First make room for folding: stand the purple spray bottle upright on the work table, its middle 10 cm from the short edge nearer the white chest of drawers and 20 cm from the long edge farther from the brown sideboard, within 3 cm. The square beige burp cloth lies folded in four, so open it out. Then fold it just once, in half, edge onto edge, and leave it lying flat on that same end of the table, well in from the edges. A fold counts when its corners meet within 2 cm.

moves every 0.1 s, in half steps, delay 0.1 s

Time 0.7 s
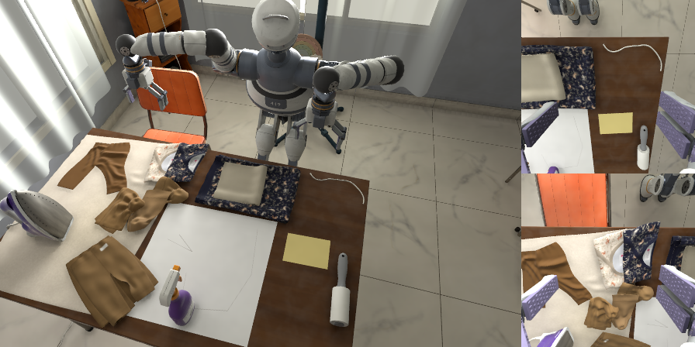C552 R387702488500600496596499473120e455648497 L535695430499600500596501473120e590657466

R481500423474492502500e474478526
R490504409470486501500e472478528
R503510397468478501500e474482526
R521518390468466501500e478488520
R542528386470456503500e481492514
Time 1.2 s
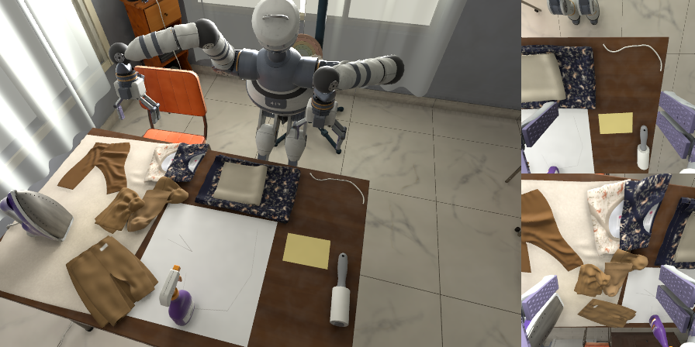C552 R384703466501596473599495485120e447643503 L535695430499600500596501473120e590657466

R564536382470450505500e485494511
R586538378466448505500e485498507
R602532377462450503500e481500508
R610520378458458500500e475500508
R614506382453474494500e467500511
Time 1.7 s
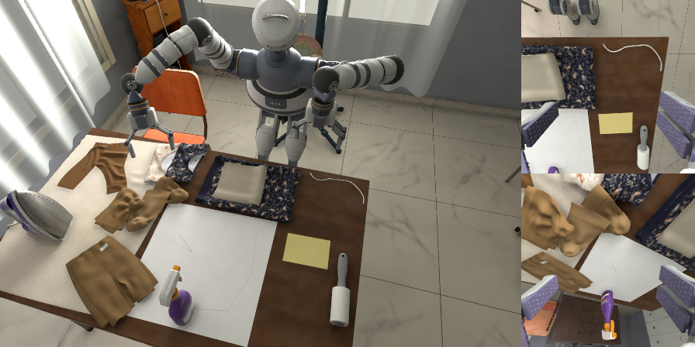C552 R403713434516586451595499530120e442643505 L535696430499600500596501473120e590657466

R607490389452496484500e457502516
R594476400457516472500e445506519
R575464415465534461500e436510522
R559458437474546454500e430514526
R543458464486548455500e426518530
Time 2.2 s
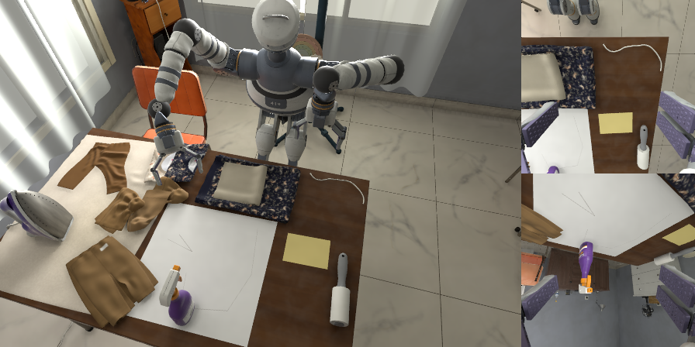C552 R429709405526557423596494528120e431645507 L535695430499600500596501473120e590657466

R529458489495544462500
R515458511502536474500e427526536
R500458528507526487500e433528538
R487454539508518501500e439530539
R472452547507512511500e441532539
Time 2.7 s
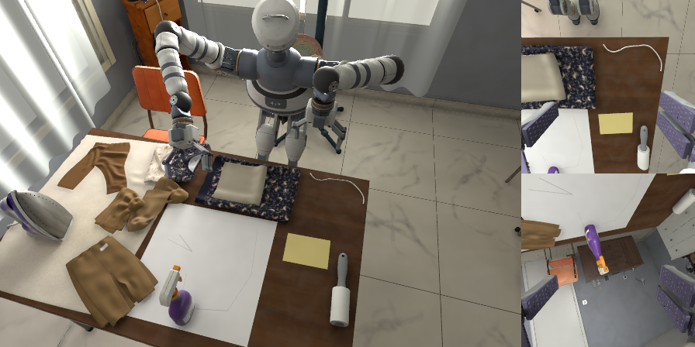C552 R436698403509549413594468492120e413650516 L535696430499600500596501473120e590657466

R458454552508510517500e447534539
R450452554508508521500e453532538
R445458557508508521500e459532536
R442458555506508520500e467528535
R444466555508510517500e472526530
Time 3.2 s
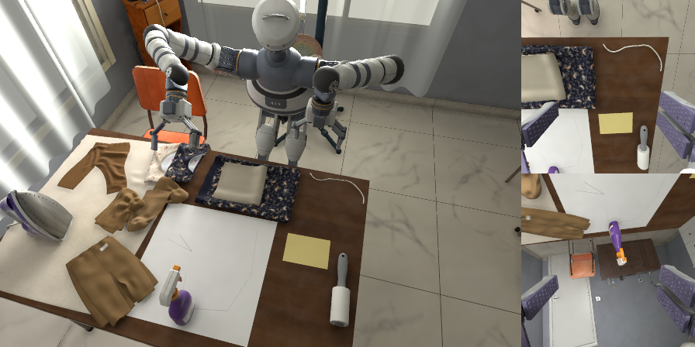C552 R424685418493555417597484481120e400659527 L535695430499600500596501473120e590657466

R452472550507508515500e478524524
R458474544505508514500e484518521
R465484537505508512500e489514515
R476488526505506508500e493508511
R485492513e496504504
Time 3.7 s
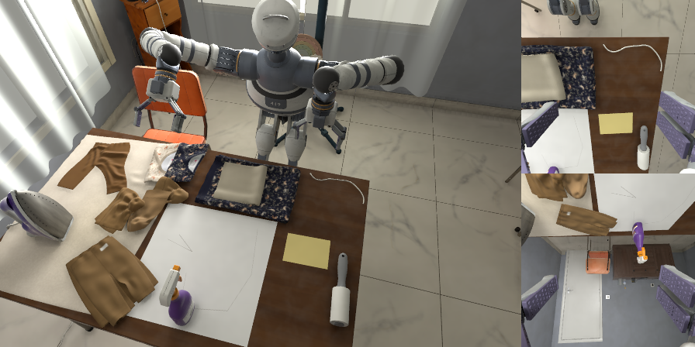C552 R412677431479557420596498473120e393665534 L535696430499600500596501473120e590657466

R494498504502502502500
hold
R500500500500500502500
hold
L500500498500500500460
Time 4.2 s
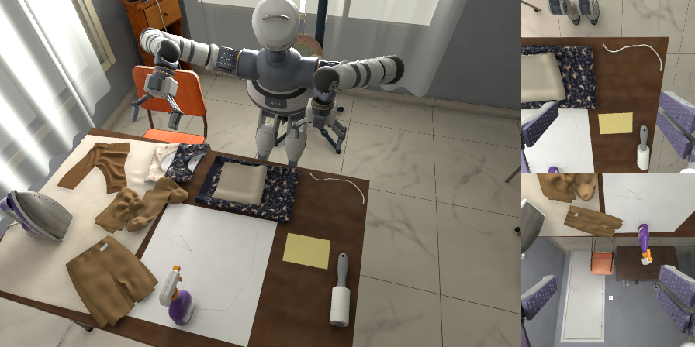C552 R410676433477557421596500472120e393666535 L535695430499600500596501473120e590657466

L508502477488500503460
L520506452476498506460
L527508437469498509500
L526508432465498509460
L526506430462498507464e538530503
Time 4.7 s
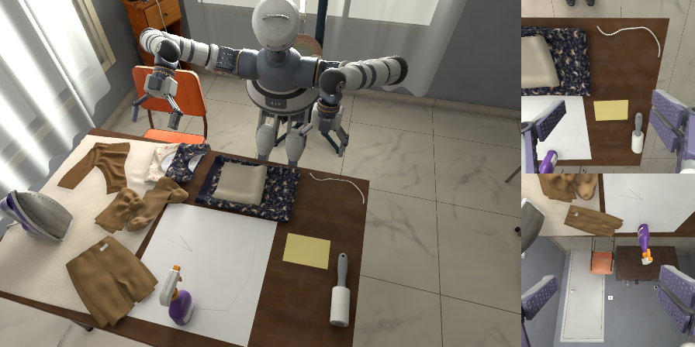C552 R410676433477557421596500472120e393666535 L539697422496599486596501473095e594659467

L528506429463496509500e538540497
L528506429465496509500
L528506429463498509500
L526506432463498509500
L526506432463496509500
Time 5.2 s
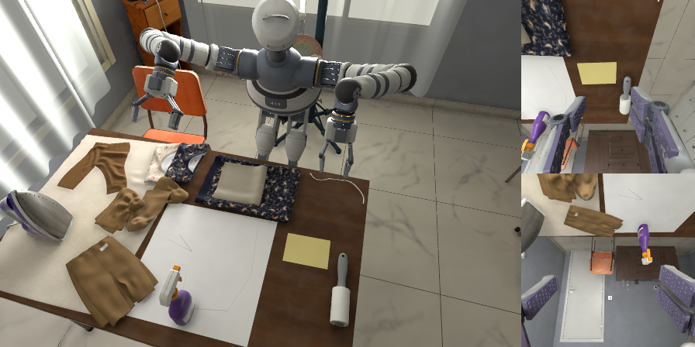C552 R410676433477557421596500472120e393666535 L546699403489589455597499476059e603667468

L526506432465496509500
L526506432465498509500
L528504431465498509500
L528506433465498509500
L525504440466498507500
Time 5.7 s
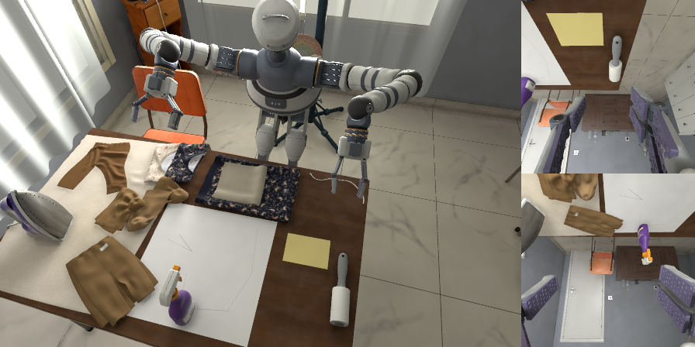C552 R410676434477557421596500472120e393666535 L553700384485569430598500478059e610674470

L520504450470498507500
L513500469480498506500
hold
hold
hold
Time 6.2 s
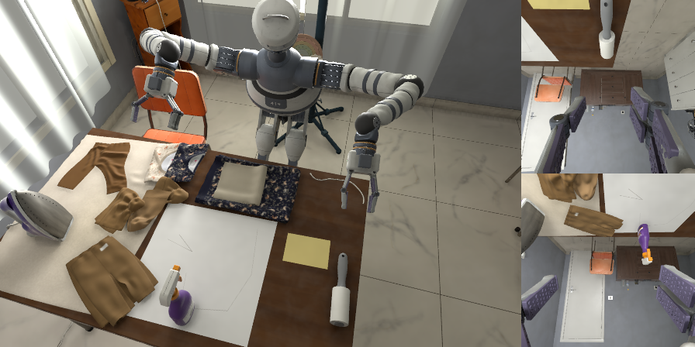C552 R410676433477557421596500472120e393666535 L558701374483553417598500480059e613679470

L500502500
R500510498 L500512498
R500526496502500500500e504504504 L500528498502500500500e500516496
R499540494e504518504 L500542498e500528496
R500548498e498544496 L500550498502500500500e500538496
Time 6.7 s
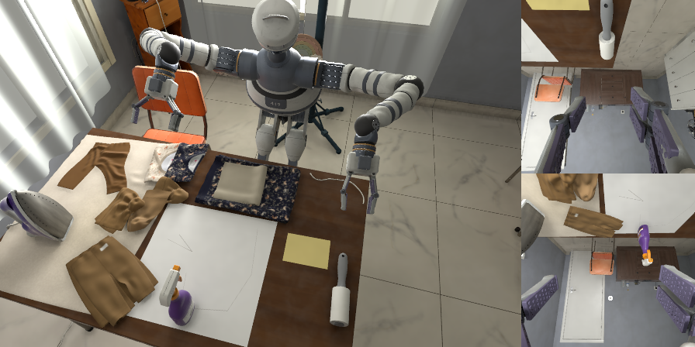C552 R410679433477558422596500472120e393666535 L558704373483553417598500480059e613680470

R500548500500500500500e489560491 L500546498e502538498
R500548502e487564489 L500546500e502538498
R500540500e491556491 L500538500e502536500
R500540500e491554491 L500540502e502538500
R500536500e493550493 L500536502e502534500
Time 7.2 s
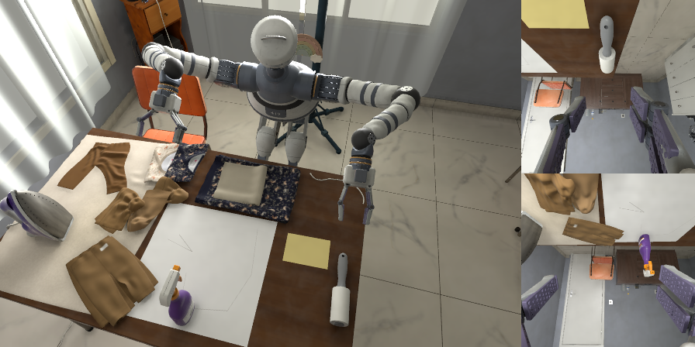C552 R410692433477559422596500472120e391681533 L558717373483554418598500480059e614691470

R500536500e494548495 L500534500e500534500
R500536500e494550495 L500538500e500538498
R500540500498500500500e494550495 L500540500e502544498
R500540500e494550495 L500538500498500500500e504548496
R500536502e496546494 L500536500e504548496
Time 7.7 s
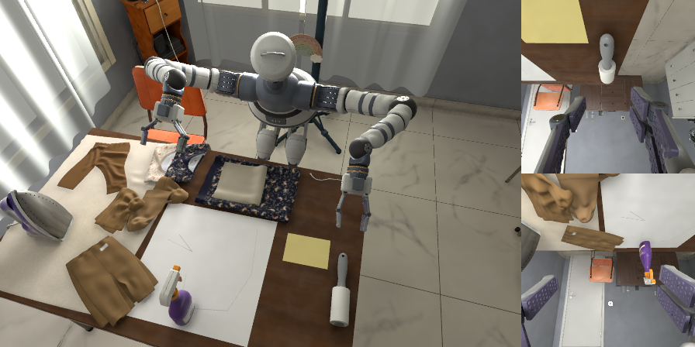C552 R410703433477558422596500472120e389694531 L558728373483554418598500480059e614702469

R500536502e496544494 L500536500e504548496
R500530500e497542494 L500530500e502546496
R500520500e499532494 L500520500e502536498
R502506502e500514498 L500506500498500500500
Re498504500
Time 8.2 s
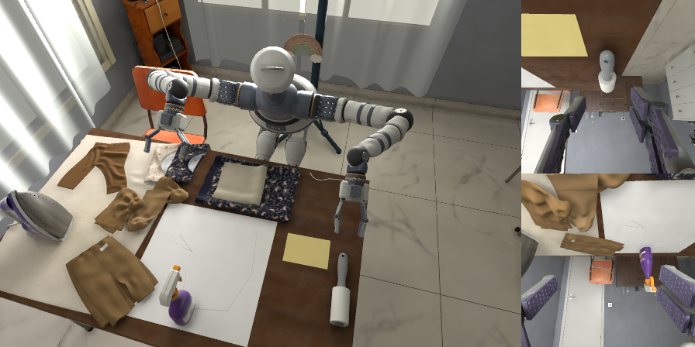C552 R410711433477558422596500472120e388706530 L558736373483553417598500480059e615714468

L500500500
R498504498500500500500
hold
L500506496
L494528480e493514485
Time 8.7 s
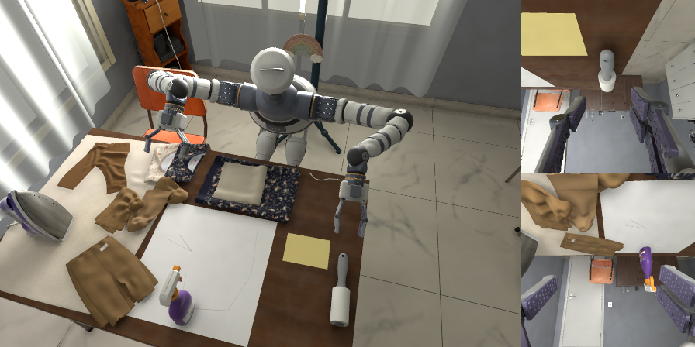C552 R410711433477557421596500472120e388706530 L558736373483553417598500480059e615714469

L491550465e485528471
L490562455e481534465
L490564457500500500500e479530468
L491562463e482526473
L493556470
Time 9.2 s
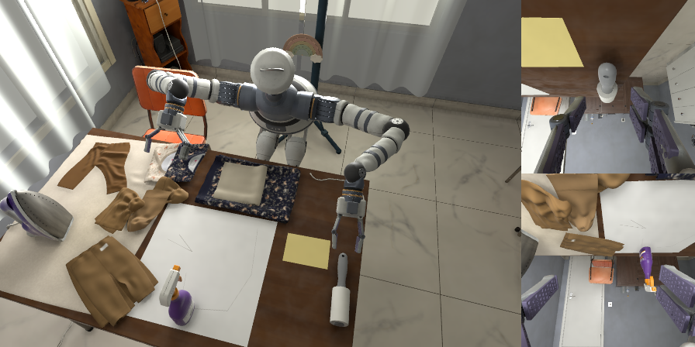C552 R410711433477558421596500472120e388706530 L556748365483554417598500480059e611720462

L496544478
L497532486
L497518494
L500506498
hold
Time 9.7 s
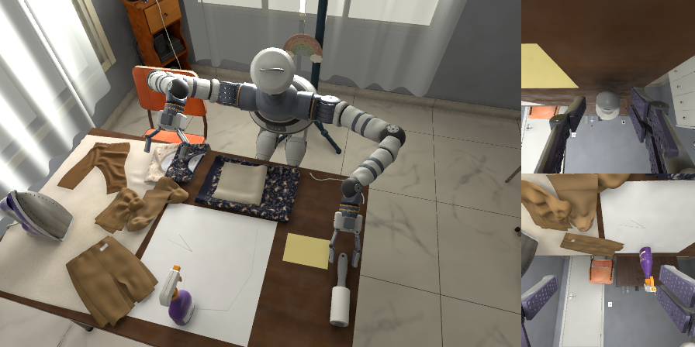C552 R410711433477558421596500472120e388706530 L555759359483553417598500480059e608723458

hold
L500500500500500500460
L500500500500500500460
L500500500500500500460
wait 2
L500500500500500500460
L500500500500500500465
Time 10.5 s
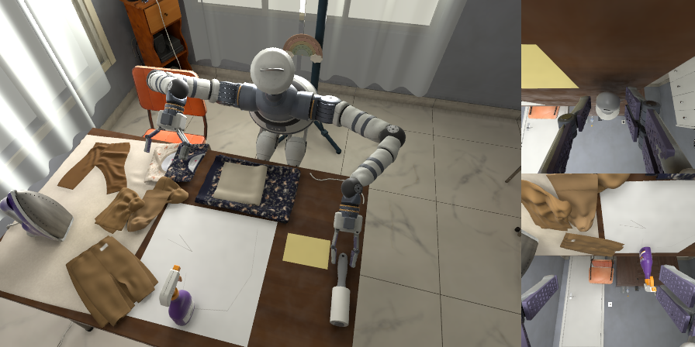C552 R410711433477558421596500472120e388706530 L555759359483553417598500480035e608723458

hold
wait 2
L496478500
L488458499500502500500
L466450497500504500500
L443458495500506500500
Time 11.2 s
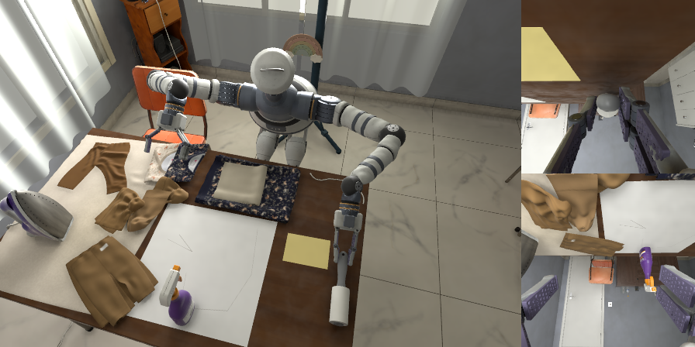C552 R410711433477558421596500472120e388706530 L554754359483553417598500479029e608721458

L423474491498508500500
L415490489498510500500
L411498492498512500500
L411498492498512502500
L409498492498512502500e443500471
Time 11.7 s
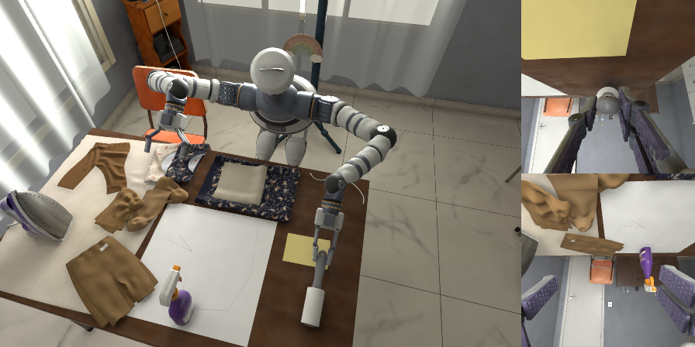C552 R410711433477558421596500472120e388706530 L534749357477554419596500472028e596716451

L411500492498510500500e439500473
L411500492498510500500e436500475
L411502492500512500500e434504478
L413504491498512500500
L411508492498512502500
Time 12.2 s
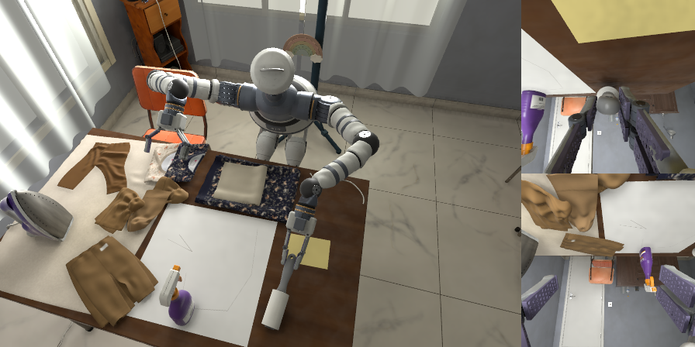C552 R410711433477558421596500472120e388706529 L510748354469554422593500463028e578716444

L411510492500510502500
L413510491500510500500
L415510493500510500500
L419510493500510500500
L433510494500508500500
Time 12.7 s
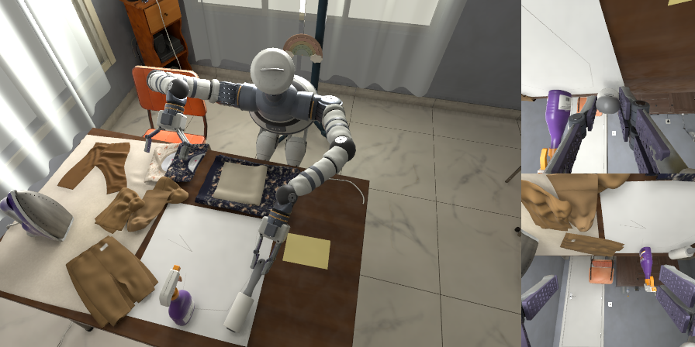C552 R410711433477558421596500472120e388706529 L486750351461554425589500454028e558718441

L447508494498506500500
L468506499498506500500
hold
hold
hold
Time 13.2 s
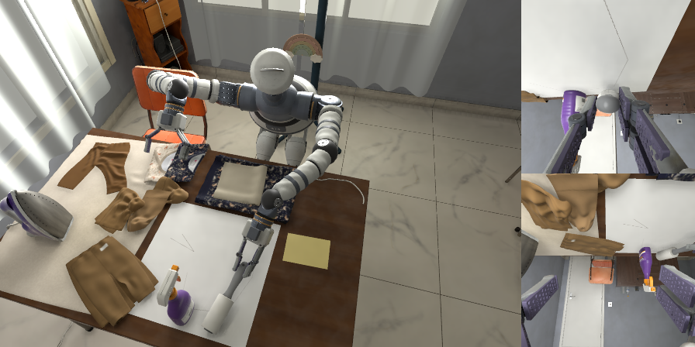C552 R410711433477558421596500472120e388706530 L475752350457553427586500450028e546722441

hold
hold
L502500498
hold
hold
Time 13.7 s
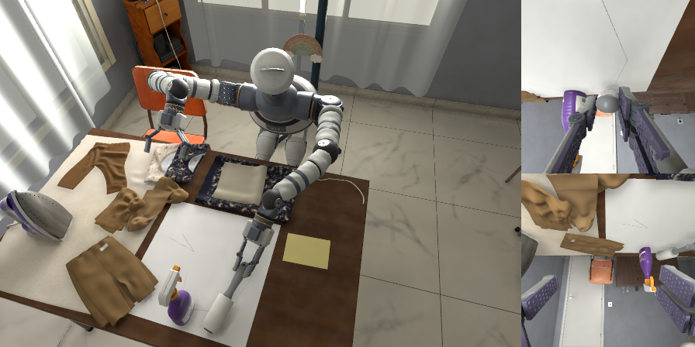C552 R410711433477558421596500472120e388706530 L475752350457553427586500449028e546722441

hold
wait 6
L490502501500500502500
L480504502498500502500
L474506502496500502500
L474504502496500502500
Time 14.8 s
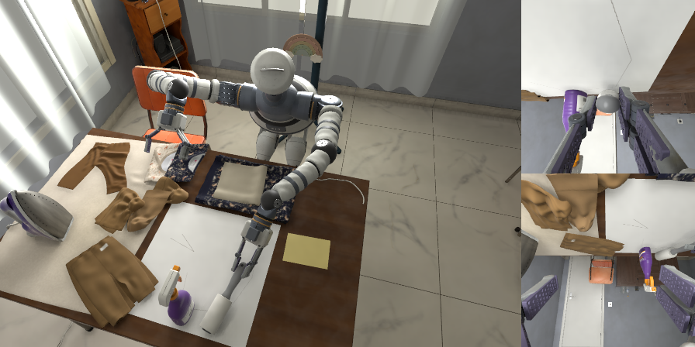C552 R410711433477558421596500472120e388706530 L473752350457552426586500450028e544722441

L474504502496502502500
L474504502496502502500
L476504504
L477502510498502500500
L481500516498508500500e506506497
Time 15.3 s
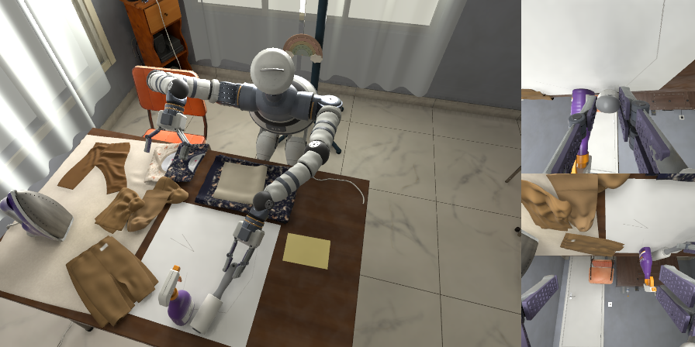C552 R410711433477558421596500472120e388706530 L466754351455549425586500449028e538724443

L487498517500512500500
L495498510
hold
hold
L500500500
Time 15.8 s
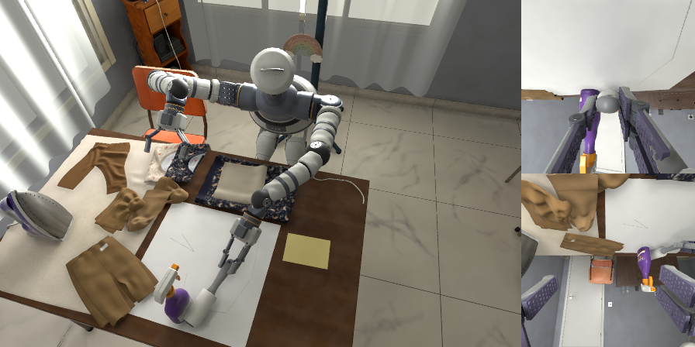C552 R410711433477558421596500472120e388706530 L463754354452549427583500445028e540725442

hold
L500500500500502500500
L502500498500506500500
L504502496500512502500
L505502494500516502500
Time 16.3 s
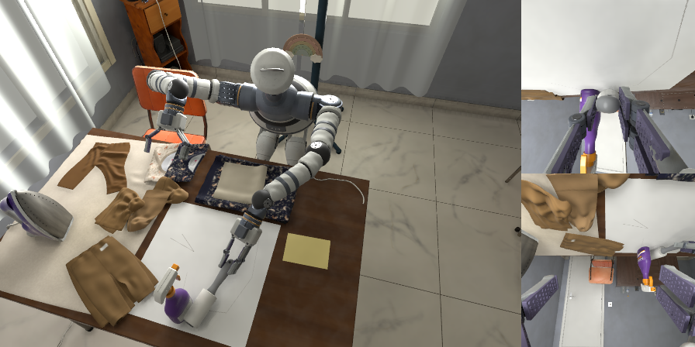C552 R410711433477558421596500472120e388706530 L463754353450549428582500443028e540725442

L507500491498516500500
L507498489498514500500
L503500492498514500500
L498500500498516500500
L489500511498516500500
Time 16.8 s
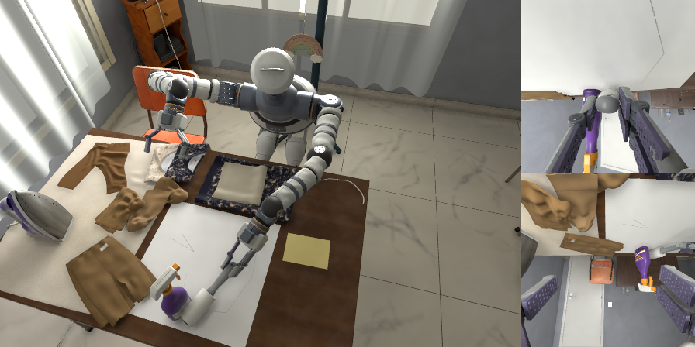C552 R410711433477558421596500472120e388706530 L465754351440548436573501432029e541729441

L485500517500514500500
L485500517500512500500
L489500515500512500500
hold
hold
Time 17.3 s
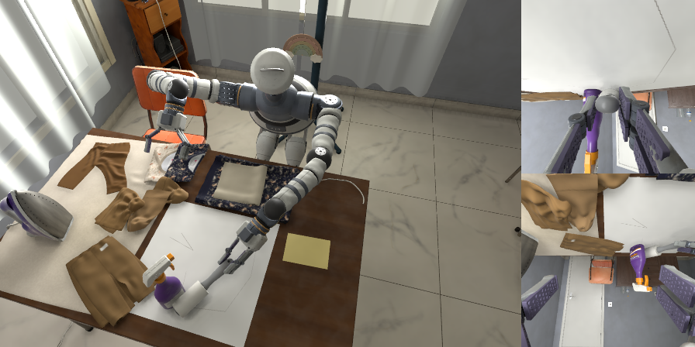C552 R410711433477558421596500472120e388706530 L462754355432548444564500423028e541731441

hold
hold
hold
L500500502
hold
hold
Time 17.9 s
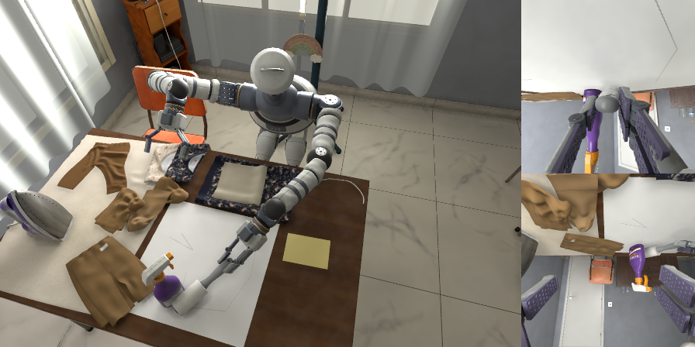C552 R410711433477558421596500472120e388706530 L462754355432548444563500423028e542731441

hold
L493500511500508500500
L490500521500514500500
L488500525500516500500
L496498520500512498500
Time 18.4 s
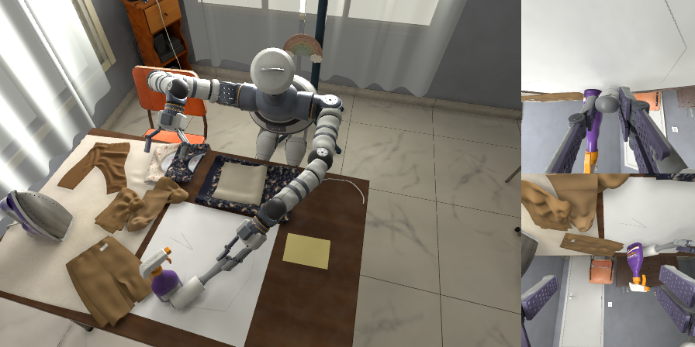C552 R410711433477558421596500472120e388706530 L461754358429548449558500419028e543731441

L506498520
L515500517502504500500
L521500516
L521500516
L519500516
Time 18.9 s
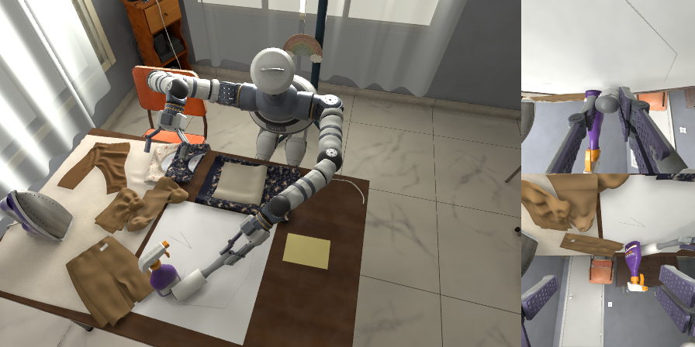C552 R410711433477558421596500472120e388706530 L463754362427548452555500417028e551731439

L517500517
L506500518500500500500
L492500519
L484500519
L480500522e496500500
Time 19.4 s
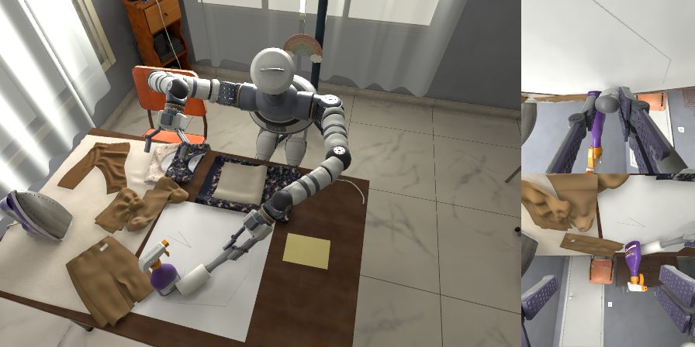C552 R410711433477558421596500472120e388706530 L465754367427548451556500417028e558728439

L482500522e498502500
L484500519
L493500513500500500500
L503496506500496502500
L512496497498494504500
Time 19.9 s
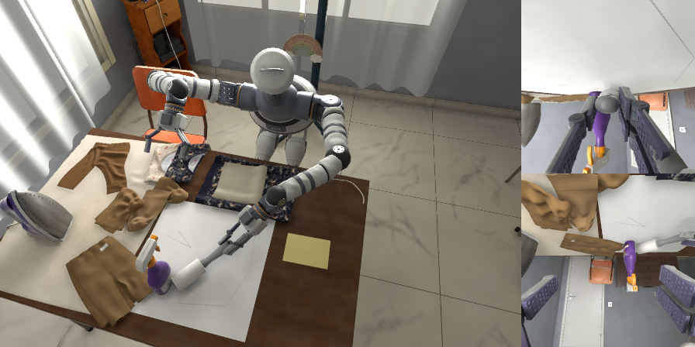C552 R410711433477558421596500472120e388706530 L461753371428548451556500417028e557727439

L515496491498494502500
L511496493498496502500
hold
hold
hold
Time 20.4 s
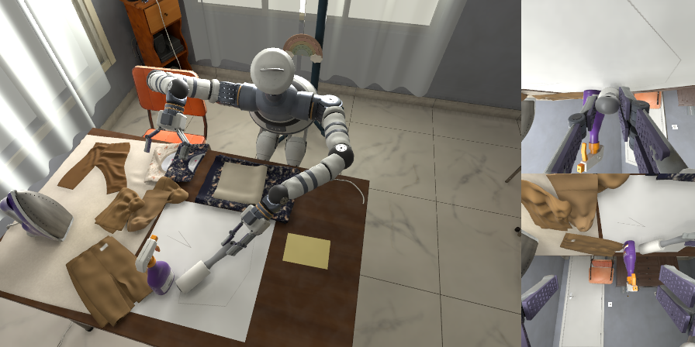C552 R410711433477558421596500472120e388706530 L464753370429546447559500420028e560726439

R506500479494500503460 L529492484498490502500
R510498457490500503460e503508468 L558484469496480504500
R515498444486500503460e504516453 L575482463496478504500
R515498441484500505500e506522449 L579484465496478502500e549496506
R515498439482500506500e510520449 L586492471498476502500e553500506
